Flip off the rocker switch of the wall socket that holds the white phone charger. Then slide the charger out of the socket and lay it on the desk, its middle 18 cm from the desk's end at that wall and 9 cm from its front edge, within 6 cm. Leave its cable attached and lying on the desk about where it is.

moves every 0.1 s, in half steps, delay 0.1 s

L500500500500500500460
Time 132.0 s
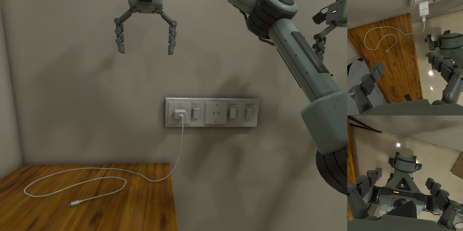C511 R612491383500600500600500508116e688470386 L481486381500600500600500508116e556464371

R501498502 L510508503504502499460
R503496508 L522518507508504499460e537486492
R509494514e510494492 L537530515515504499500e563474481
R517492520e518488485 L551540521519506500460e577476478
R529488524e530488481 L559550524519508500460e583488489
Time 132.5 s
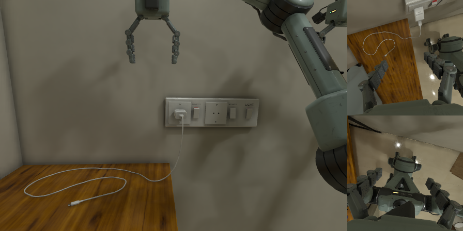C511 R613490385500600500600500507116e688469386 L487491384501600509600499505093e563461369

R543488528e539488478 L565556529519508500460e582500498
R558488527e554488473 L569560534521508499460e578506501
R572490526e563490468 L567560534521508499460e574510500
R580492524e567492462 L563560538521508499460e568514500
R580492519e566494458 L563560542520508497460e561516500
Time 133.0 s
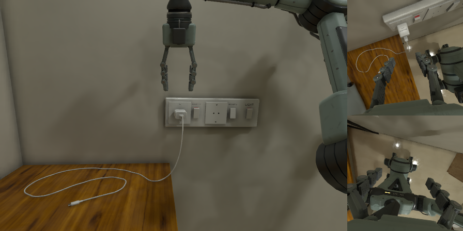C511 R631487393499600500600501508116e705466377 L506509394502595530600499496048e589462367

R568494515e552494461 L558560546520508497460e553516501
R550496510e536496469 L553562552521508499467e545506489
R527498506e520496483 L543558553521508499500e528486465
R511500501 L533546552520506497500e509478463
L520534546518506498500e497486480
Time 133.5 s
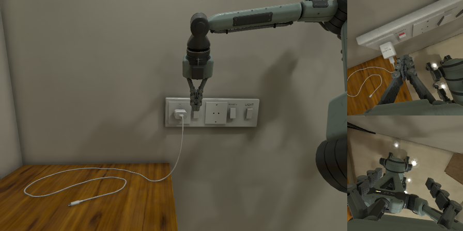C511 R643486395499600500600501508116e714465371 L519524406506588546599499489000e599463364

L512528540516506499500
L504518530513506500500
L501510521509504501500
L500504513506502500500
hold
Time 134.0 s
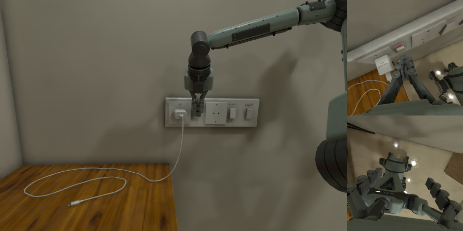C511 R643486395500600500600500508116e714465371 L521530415509582556599500484000e597461363

hold
hold
L500494506
L500492513
L501494515
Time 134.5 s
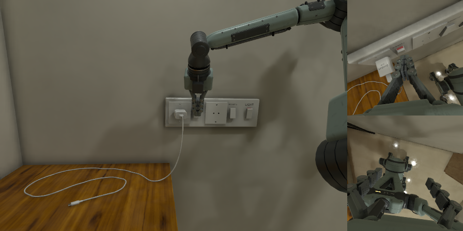C511 R642486395500600500600500508116e714465371 L521529416509582557599500484000e597461363

L501496515
L500498513
L499500511
R501500502 L499502509
hold
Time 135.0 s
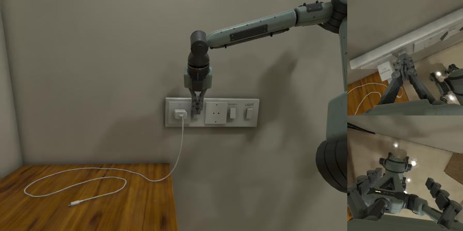C511 R643486395500600500600500508116e714465371 L521529419509582556599500484000e597462364

hold
L501490496500500500540
L499478485500498500540
L494470481500496500540
L483470480500492500540
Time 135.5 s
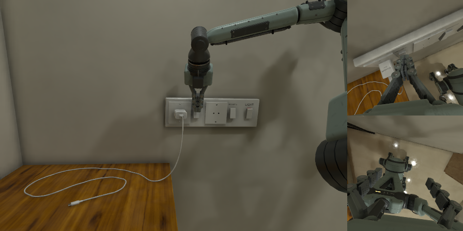C511 R643486395500600500600500507116e714465371 L521525417508582556599500485002e597461363

L466478486500488500540e487490492
L453488493500484500540
L447498495500480500529
L451504498500480500500
L465514501500484500500
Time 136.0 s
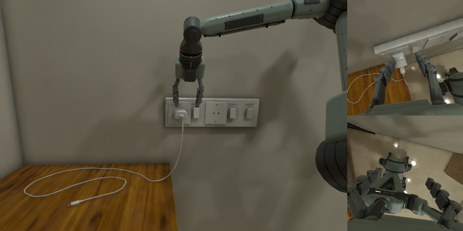C511 R643486395500600500600500508116e714465371 L510522414500582557600500500061e593460363

L479522505501488502500
L491530510501492502500
L498532511
L499528511e494502506
L498520507e492498503
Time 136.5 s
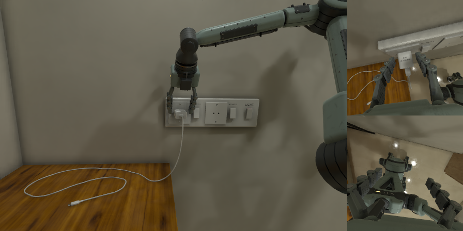C511 R643486395500600500600500508116e714465371 L506529416496582557600500507061e591463367

L499510503e497500503
hold
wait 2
L499498498
L498498494500500500460
hold
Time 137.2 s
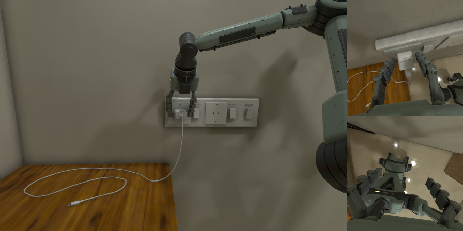C511 R643486395500600500600500508116e714465371 L506530417495582557600500507061e590462368

hold
hold
hold
hold
hold
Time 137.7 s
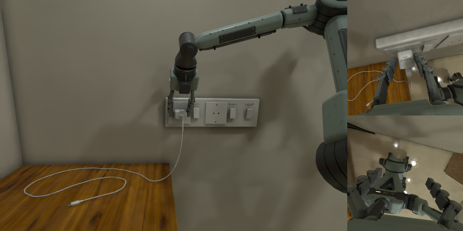C511 R643486395500600500600500508116e714465371 L506530416496582557600500507044e590462368

hold
hold
L496500495
L496500489
L496500482
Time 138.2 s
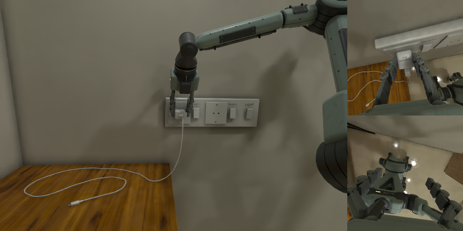C511 R643486395500600500600500508116e714465371 L506530416496582557600500507039e590462367

L497498473
L498498463
L499498454
L500498456
L500500470
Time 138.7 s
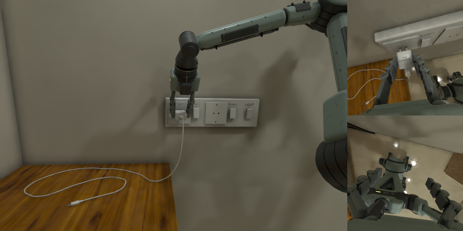C511 R643486395500600500600500508116e714465371 L506530411496582557600500507039e591461366

L501500478
L501498485
L501500491
R500500500
hold
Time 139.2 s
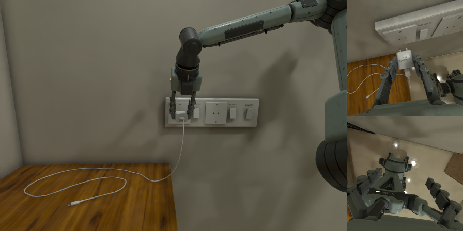C511 R643486395500600500600500508116e714465371 L506530405496582557600500507039e591460364

hold
L483504482
L469510464e462484488
L453522448
L444532441
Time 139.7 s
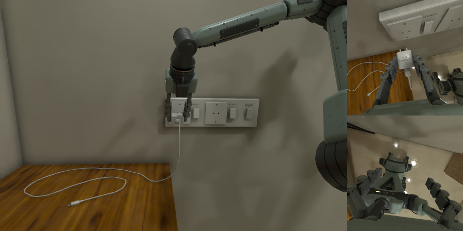C511 R643486395500600500600500508116e714465371 L500533398496582557600500507039e584457362

L437548439
L436564442
L440576447e403502493
L446582453e402508491
L453588461e404516497
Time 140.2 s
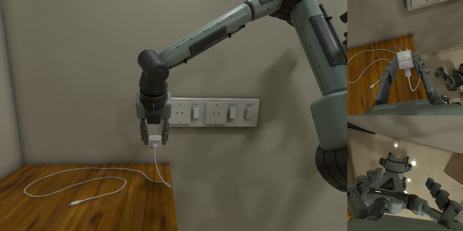C511 R643486395500600500600500508116e714465371 L485548384496582557600500507039e563456361

L458594470e409524499
L470590481
L482580489
L490562495
L493548498
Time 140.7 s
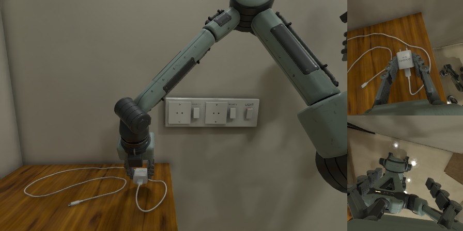C511 R643486395500600500600500508116e714465371 L476572378496582557600500507039e539462360

L496534499
L498524501
L501516502
L501512502
hold
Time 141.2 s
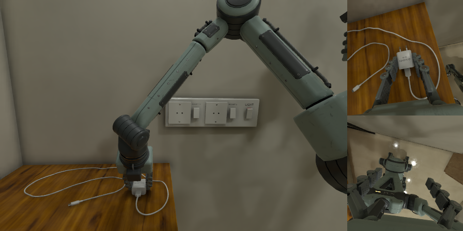C511 R643486395500600500600500508116e714465371 L475579378496582557600500507039e533467361

hold
L500504500500500500525
L500502500
hold
L502500499
L502498499
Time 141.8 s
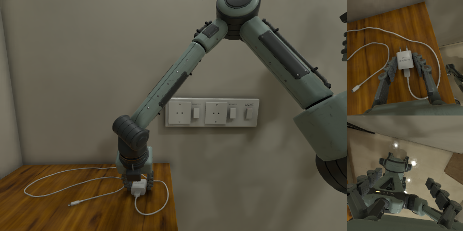C511 R643486395500600500600500507116e714465371 L475580378496582557600500507051e533467361

L500496500
L499484498
L501466496
L501440491
L500418487e546468486
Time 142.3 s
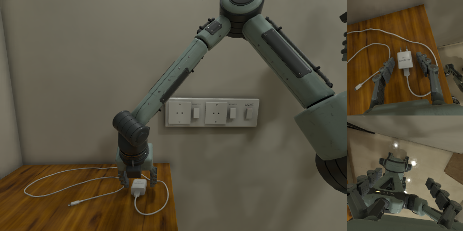C511 R642486395500600500600500508116e714465371 L476574377496582557600500507064e538463361

L501406485e551466483
L502406480e549470483
L502418480
L501434483
L501464489
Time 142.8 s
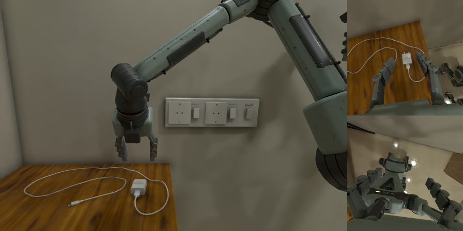C511 R643486395500600500600500508116e714465371 L476550373495582557600501508064e550456357

hold
hold
hold
hold
hold
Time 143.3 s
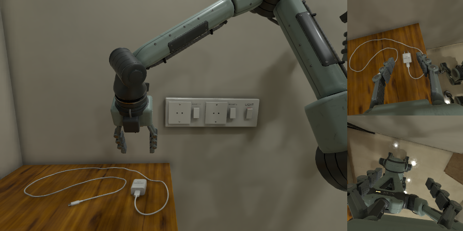C511 R643486395500600500600500508116e714465371 L476548372496582557600500507064e550456356

hold
hold
hold
hold
hold
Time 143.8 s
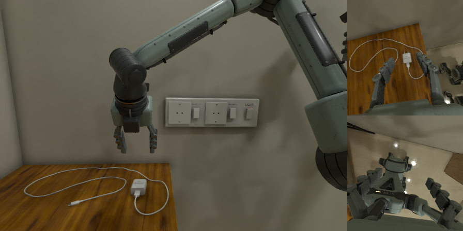C511 R643486395500600500600500508116e714465371 L476548372496582557600500507064e550456356

hold
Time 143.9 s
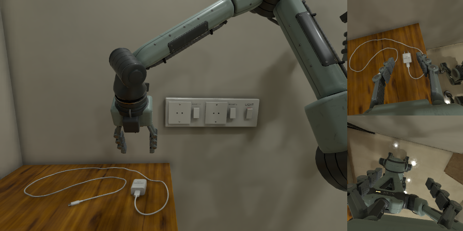C511 R643486395500600500600500508116e714465371 L476548372496582557600500507064e550456356

hold
hold
hold
hold
hold
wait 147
done
